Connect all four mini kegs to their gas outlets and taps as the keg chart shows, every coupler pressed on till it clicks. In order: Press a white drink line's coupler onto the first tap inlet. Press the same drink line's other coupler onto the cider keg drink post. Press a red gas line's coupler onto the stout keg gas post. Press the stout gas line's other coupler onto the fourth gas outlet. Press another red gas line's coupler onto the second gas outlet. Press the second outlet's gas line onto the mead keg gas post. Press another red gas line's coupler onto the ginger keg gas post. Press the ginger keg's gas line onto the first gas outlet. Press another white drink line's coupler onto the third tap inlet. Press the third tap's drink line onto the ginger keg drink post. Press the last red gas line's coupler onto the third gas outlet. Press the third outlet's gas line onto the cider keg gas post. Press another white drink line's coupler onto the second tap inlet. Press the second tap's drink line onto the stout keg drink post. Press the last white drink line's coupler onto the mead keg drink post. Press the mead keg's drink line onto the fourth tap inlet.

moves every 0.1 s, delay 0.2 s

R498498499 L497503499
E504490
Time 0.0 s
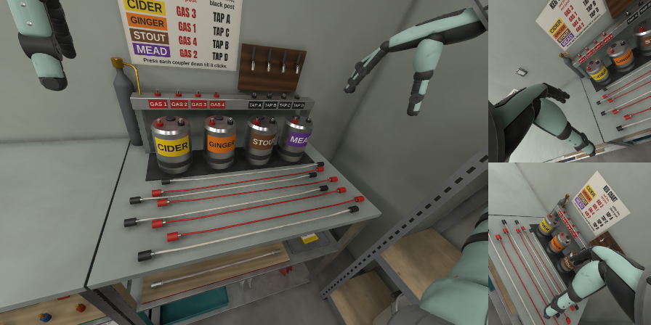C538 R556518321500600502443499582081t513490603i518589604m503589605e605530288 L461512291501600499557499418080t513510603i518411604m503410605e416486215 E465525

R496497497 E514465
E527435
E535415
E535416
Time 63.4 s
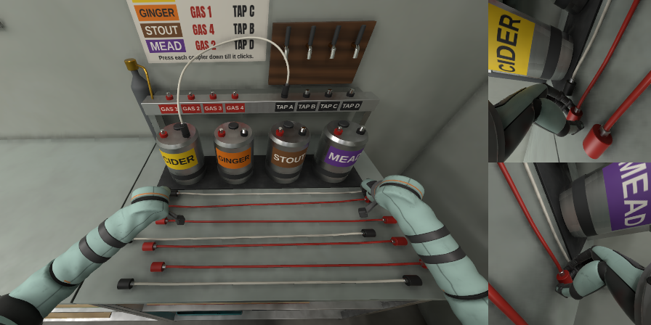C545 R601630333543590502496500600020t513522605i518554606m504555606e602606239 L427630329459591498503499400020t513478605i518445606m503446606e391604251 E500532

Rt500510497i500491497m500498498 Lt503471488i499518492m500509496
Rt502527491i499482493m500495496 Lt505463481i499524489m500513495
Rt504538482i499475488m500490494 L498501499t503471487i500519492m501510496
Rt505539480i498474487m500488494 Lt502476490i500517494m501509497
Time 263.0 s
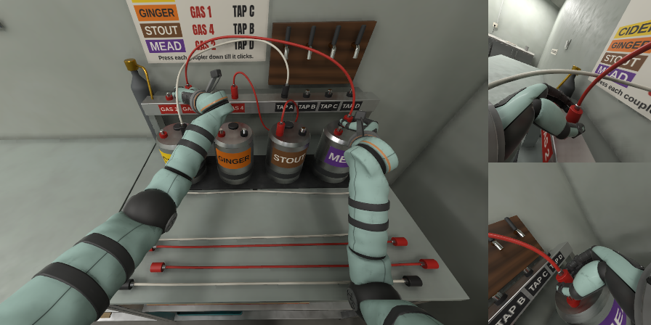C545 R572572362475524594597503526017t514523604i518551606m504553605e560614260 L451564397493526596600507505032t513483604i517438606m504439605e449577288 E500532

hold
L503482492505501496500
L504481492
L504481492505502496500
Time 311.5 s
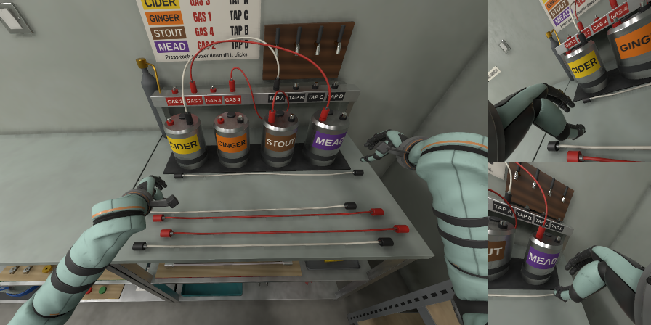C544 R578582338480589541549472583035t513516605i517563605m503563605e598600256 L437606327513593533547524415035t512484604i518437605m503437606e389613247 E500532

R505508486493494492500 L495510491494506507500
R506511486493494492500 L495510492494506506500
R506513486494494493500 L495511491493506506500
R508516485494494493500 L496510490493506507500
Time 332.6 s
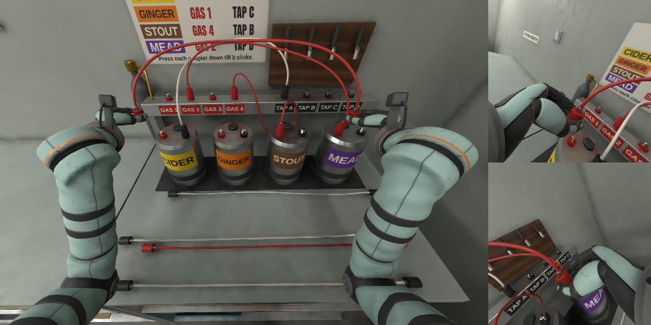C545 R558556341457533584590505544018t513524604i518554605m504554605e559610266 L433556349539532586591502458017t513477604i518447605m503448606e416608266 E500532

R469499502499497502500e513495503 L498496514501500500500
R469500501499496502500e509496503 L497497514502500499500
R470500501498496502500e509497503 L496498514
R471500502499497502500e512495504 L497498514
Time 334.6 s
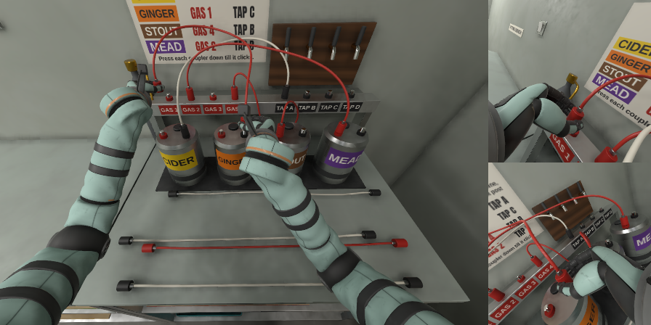C545 R495565350438528574578513561018t513524604i519554605m504555605e543604272 L432555387540526588591503458017t513477604i518447605m503448606e413591279 E500532

R475511512503500496500 L497505513
R478512513503500497500 L497505512502500499500
R480511512503499498500 L498505510t500486496i500507498
R483509510503500498500 L498505508502500499500
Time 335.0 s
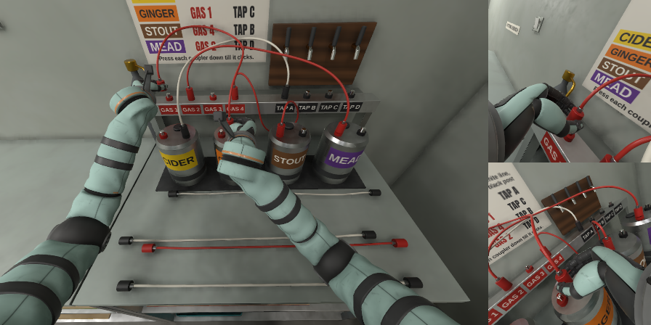C545 R485570356440528575579507561018t513524604i519554605m504555605e541600275 L431558393540525588591504458017t513477604i518447605m503448606e414588281 E500532

R487506507502500498500 L498505505
R491504504 L497504502501500500500
L497502499501500500500
R497501498
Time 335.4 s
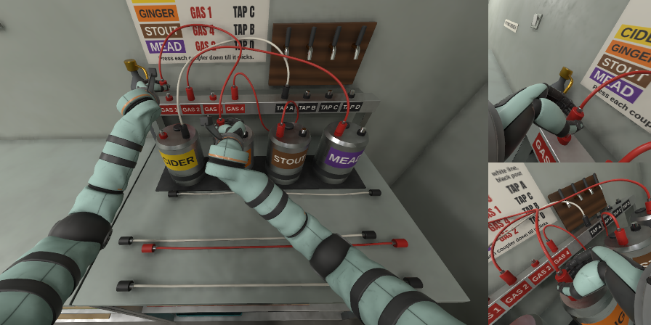C545 R480573360440527575579504561018t513524604i519554605m504554605e539598276 L431560397540523589590505458017t513477604i518447605m503448606e414587282 E500532

hold
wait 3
R498500498 L499500497
R498500497 L499499497e511488510
L499499497
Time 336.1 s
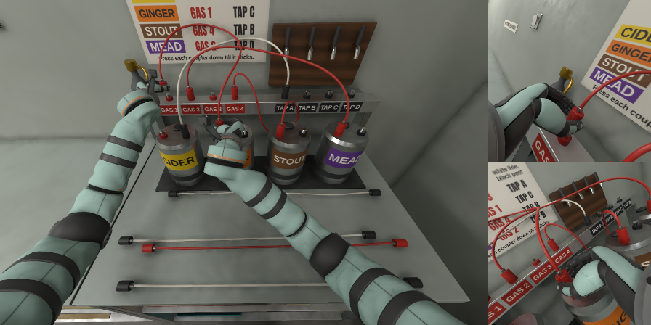C545 R480573360440527575579504561018t513524604i519554605m504554605e538598276 L431559397540522589590505458017t513477604i518447605m503448606e414587282 E500532

R498500498
hold
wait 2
R499503499
R499505500
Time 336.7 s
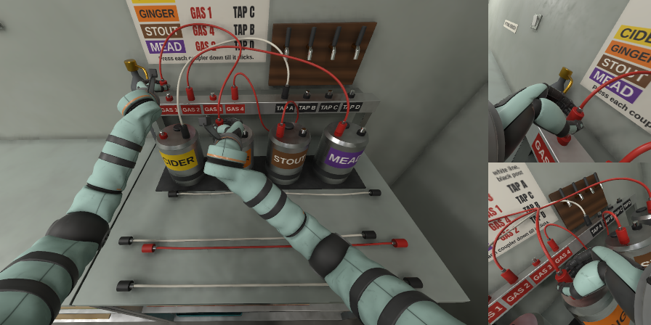C545 R480573360440527575579504561018t513524604i519554605m504554605e538598276 L431559397540522589590505458017t513477604i518447605m503448606e413586282 E500532

R499506501
R500505500
R499504499
R499504499t503513496
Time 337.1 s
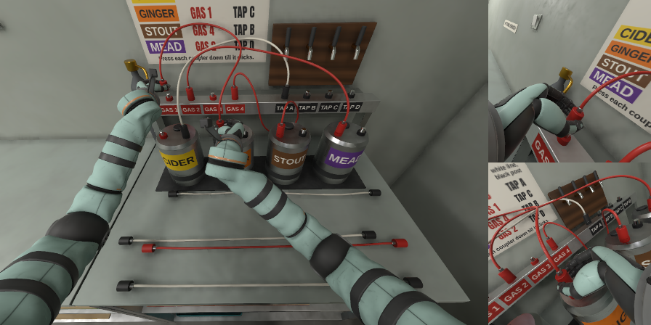C545 R480575361440527575579504561018t513524604i519554605m504554605e539599276 L431559397540522589590505458017t513477604i518447605m503448606e414586282 E500532

R499504499
R499504499500500499500
R498505499
R498505499t499513496
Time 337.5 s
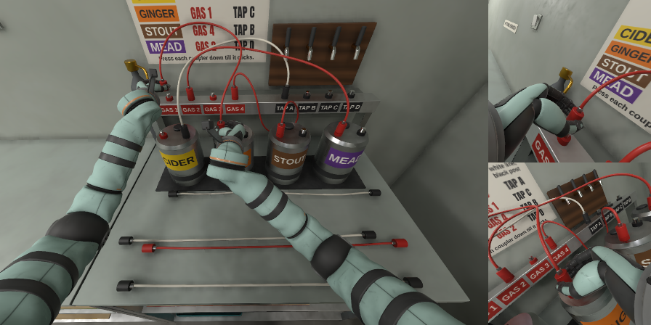C545 R481576361440527575579504561018t515524604i519554606m504554605e540599276 L431559397540522589590505458017t513477604i518447605m503448606e414586282 E500532

R498506499
R500499498500500500500 L499500497
hold
R499499499 L498501498
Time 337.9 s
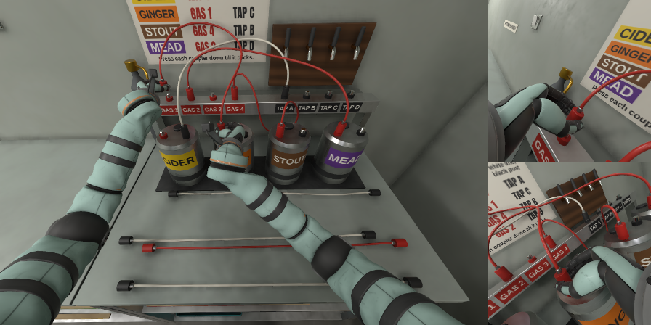C545 R481577361440527575579504561018t515524604i519554606m504553604e540600275 L431559397540522589590505458017t513477604i518447605m503448606e414587282 E500532

hold
hold
hold
R498500499t500520494i499486495m500497499
R497501499t501528489i498481492m500494498
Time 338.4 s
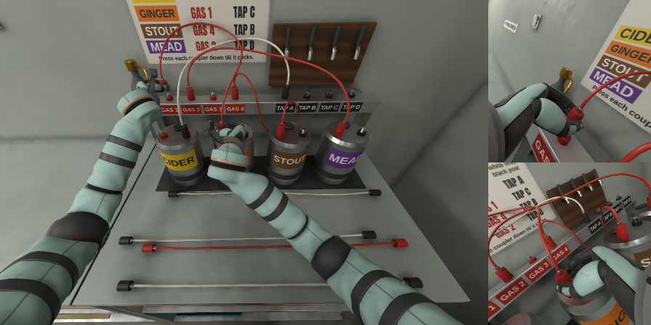C545 R481576361440527575579504561018t514523604i518553606m504553604e540599275 L431559397540522589590505458017t513477604i518447605m503448606e414587282 E500532

R496502498
R497504498t502529488i499479491m500493498
R497505499t502528488
R497506499
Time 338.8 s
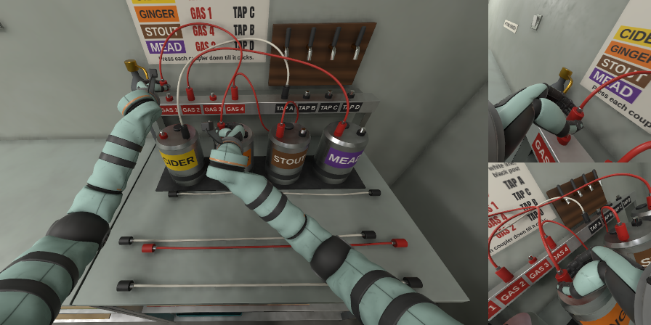C545 R480577361440527575579504561016t514525604i515554605m503553604e539600275 L431559397540522589590505458017t513477604i518447605m503448606e413587282 E500532

R497507499
R497508499t499527488
R497509499
R497510500
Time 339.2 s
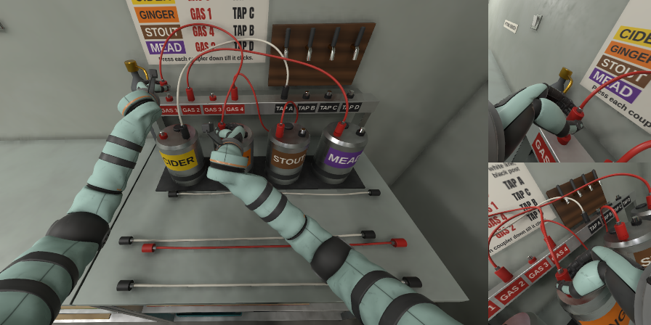C545 R480577362440526576579504561016t516525604i514554605m503552605e539600275 L431559397540522589590505458017t513477604i518447605m503448606e413587282 E500532

R500500499500500500500t500528488i503480492m500492497 L498502499
hold
hold
R499501499
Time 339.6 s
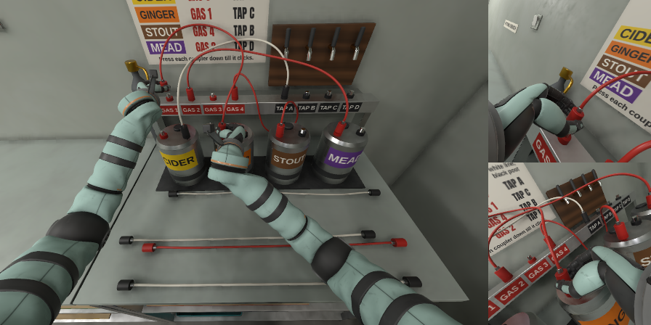C545 R481577361440526576579504561016t517525604i518554606m503552604e540600275 L431560397540522589590505458017t513477604i518447605m503448606e414587282 E500532

hold
hold
Rt501530486i498479491m501493497
R498501499501500497500t502533484i498477490m501492496
R497501498502500494500
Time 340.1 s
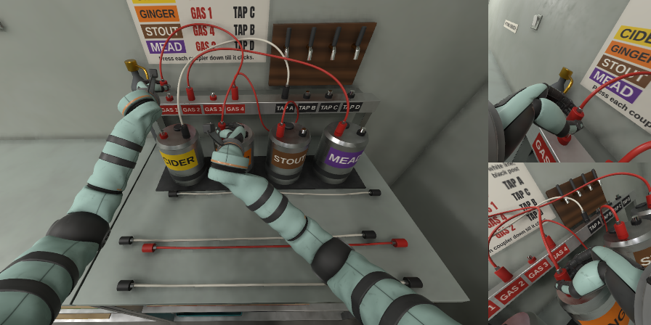C545 R481577361440526576579504561016t517524604i518554605m503552604e540600275 L431559397540522589590505458017t513477604i518447605m503448606e414587282 E500532

R497502498503500493500
R496502498503500493500
R495503498502500494500
R495504498
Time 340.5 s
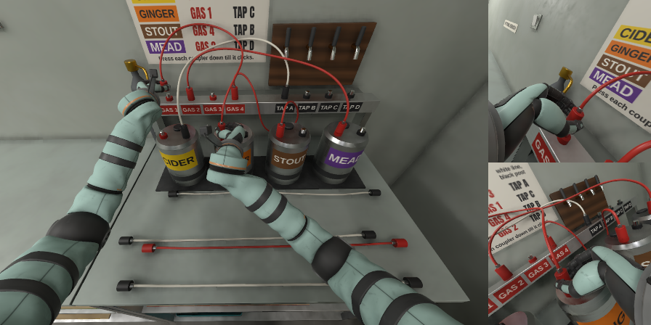C545 R480577361442528577579496561015t518525604i517554606m504552604e540600275 L431559397540522589590505458017t513477604i518447605m503448606e414587282 E500532

R496506498
R496507498
R496508499i499475489
R496509500
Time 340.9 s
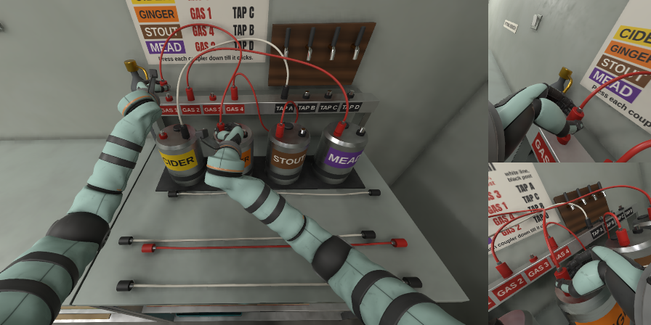C545 R480578361444529577579492561015t519526604i518555606m504552604e540600275 L431559397540522589590505458017t513477604i518447605m503448606e413587282 E500532

R496510500
R496511500t498530485i499474488e512498504
R495512500t497530485i498475489
R499501500500500500500
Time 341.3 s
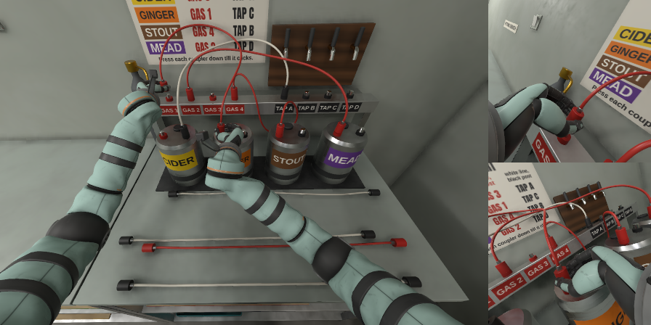C545 R480579361444529577579491561014t521527603i518556606m504552604e540600276 L431559397540522589590505458017t513477604i518447605m503448606e413587283 E500532

R498500500499500500500
Lm500507497
hold
hold
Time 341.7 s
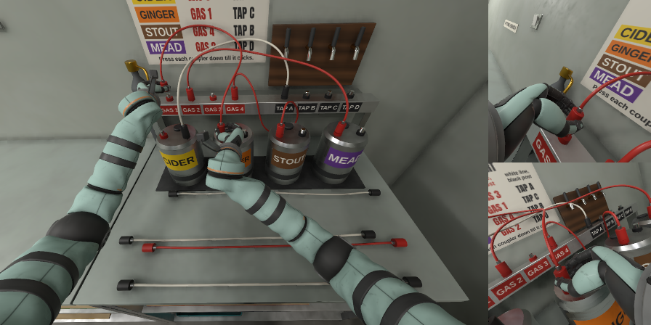C545 R480579361444529577579491561015t521527604i521555606m504552604e541600275 L431560397540522589590505458017t513477604i518447605m503448606e414587282 E500532

hold
Rt498528487i496478491m500492497 L498502498
R497501500499499500500t499513496i498490497m500496499
Rt500499500i501500500m501500500
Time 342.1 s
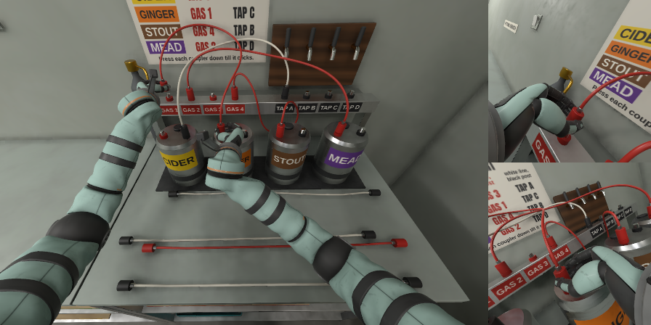C545 R480579361444529577579492561015t520527604i520555606m504552604e540600275 L431559397540522589590505458017t513477604i518447605m503448606e413587282 E500532

R497502500i502501500m500501500
Rt500499500i501502500m500502500
Rt500499500i501502500m500503500
Rt500497500i501504500m500504500
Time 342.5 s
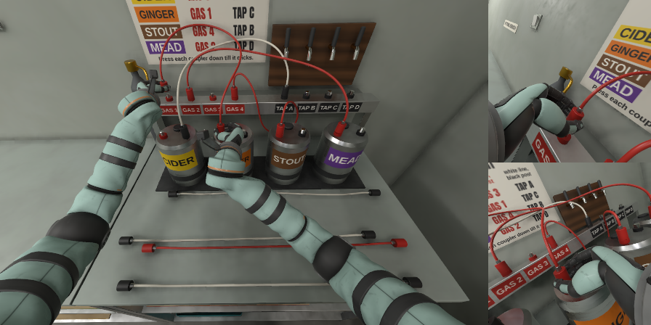C545 R480579361443530577579492561019t521524604i521557606m504554604e540600275 L431560397540522589590505458017t513477604i518447605m503448606e413587282 E500532

Rt496492500i499506499m500509500
R498501498t494493500i498504499m500508501
Rt494496500i497502499m500504501
Rt496499500i498500500
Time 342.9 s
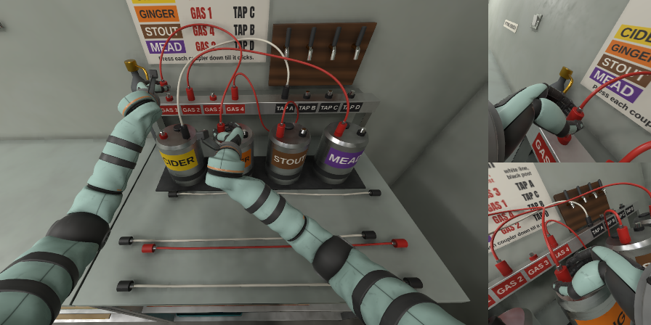C545 R480579361443529577579492561032t518518604i520562605m504562604e540600275 L431560397540522589590505458017t513477604i518447605m503448606e414587282 E500532

R498500498t497500500
R498499499500500500500
R498497499500500501500
R498495498500500502500
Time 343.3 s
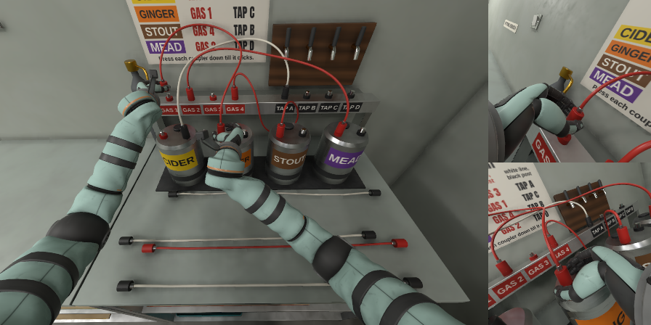C545 R480579361443529577579493561033t513517604i518562605m504562605e540600275 L431560397540522589590505458017t513477604i518447605m503448606e414587282 E500532

R498494498501500503500
R499493498501499503500
R499493498500499503500
R498494498500500503500
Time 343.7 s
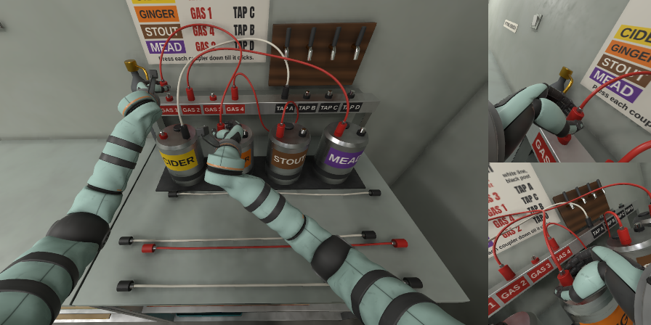C545 R480575361441526577579496562033t513517604i518562605m504562605e540599275 L431560397540522589590505458017t513477604i518447605m503448606e414587282 E500532

R497495498501500503500
R497496498
R498497498500500502500
R499498499
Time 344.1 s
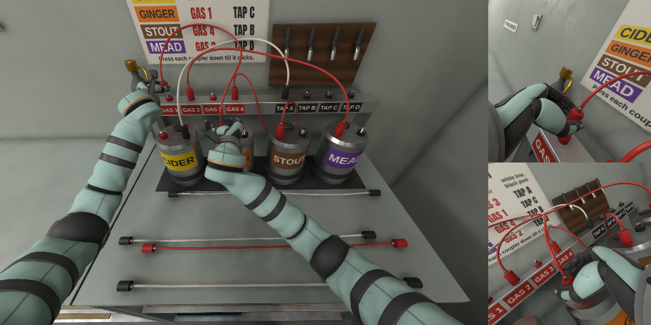C545 R480573361440523577579499562033t513517604i518562605m504562605e539599275 L431560397540522589590505458017t513477604i518447605m503448606e414587282 E500532

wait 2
Rt500501500i500498500
Rt500507501i500496501
hold
Rt500507500i500496500
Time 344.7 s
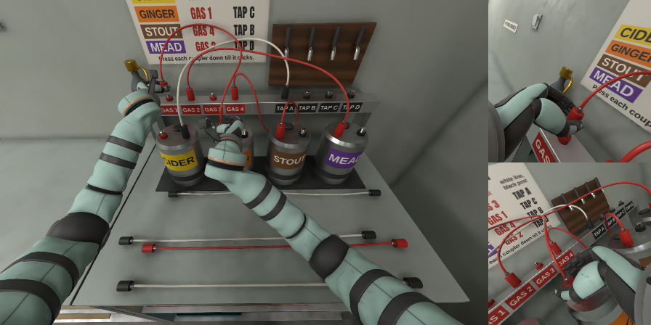C545 R480572361440523577579500562032t513517604i518561605m504562605e538599275 L431560397540522589590505458017t513477604i518447605m503448606e414587282 E500532

Rt501508499i500496500
Rt501506500i500496500
Ri500496500
Rt500502500i500495500
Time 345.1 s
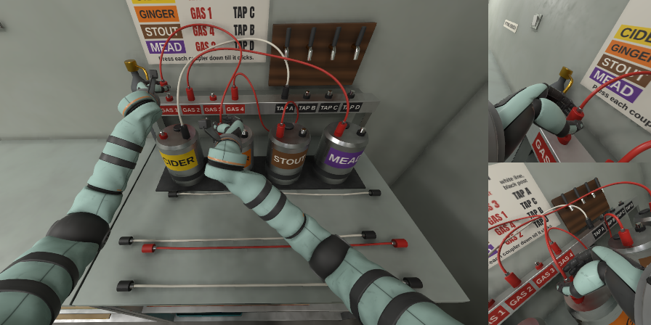C545 R480572361440523577579500562021t514526604i518556606m504562605e538599275 L431560397540522589590505458017t513477604i518447605m503448606e414587282 E500532

Ri500495499
Ri500496499
hold
hold
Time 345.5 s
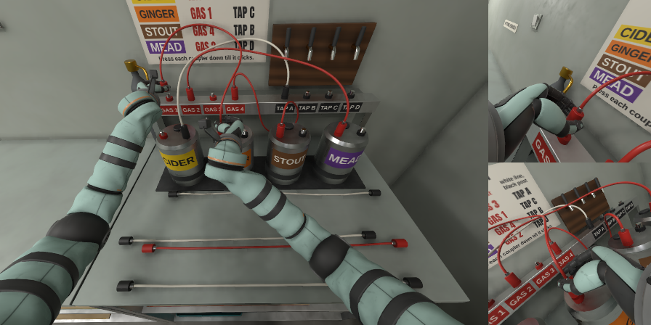C545 R480572361440523577579500562015t514529604i518551606m504562605e538599275 L431560397540522589590505458017t513477604i518447605m503448606e414587282 E500532

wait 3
R498502498
R499504498
R498506499
R498506499
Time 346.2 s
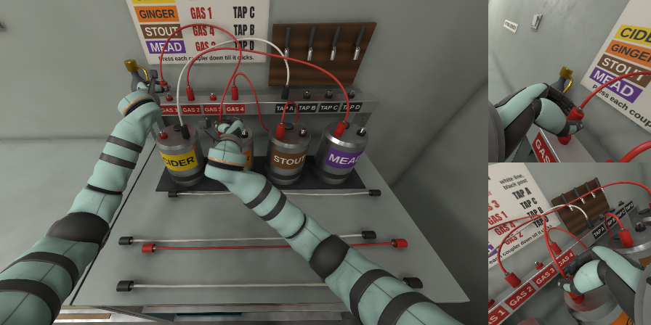C545 R480572361440523577579500562015t514529604i518550605m504562605e539599275 L431560397540522589590505458017t513477604i518447605m503448606e414587282 E500532

R498505499i499498500
R498506499t498500500i499497500
R498506499t496501500i499496500
R499507500t494503499i499495499
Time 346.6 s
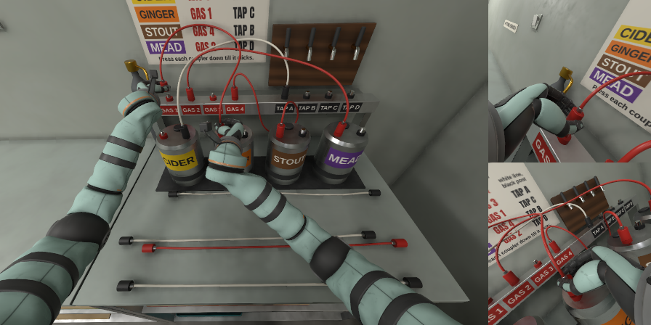C545 R480574361440522577579500562015t516529604i518550606m504562605e539600275 L431560397540522589590505458017t513477604i518447605m503448606e414587282 E500532

R499508500
R498509500t494504499i500498499
R498509500e514498505
R498510499
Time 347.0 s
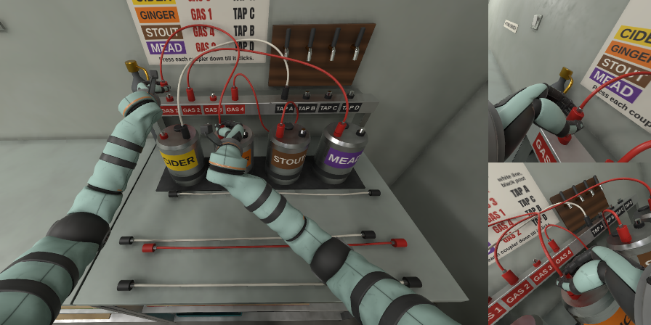C545 R480575362440522577579500562014t517529605i517549606m504562605e539600275 L431560397540522589590505458017t513477604i518447605m503448606e414587282 E500532

R498511500 L498501499
R498512501t490499500i499499499
R499501500499500500500t489497500 L498503500
R499500501t488496500
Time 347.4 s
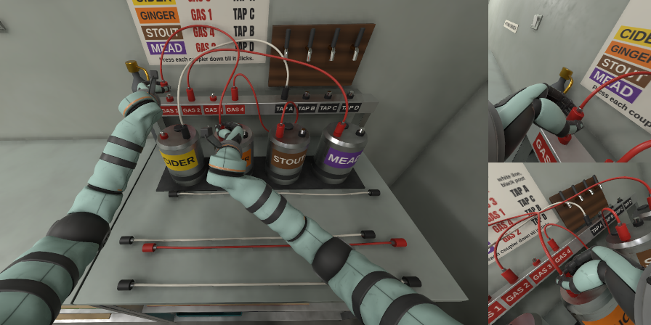C545 R480576362440521577579500562013t520531604i519551606m504562605e540600276 L431560398540522589590505458017t513477604i518447605m503448606e414587283 E500532

Rt489496500
R499503499500500499500
Rt491500499
R498503499
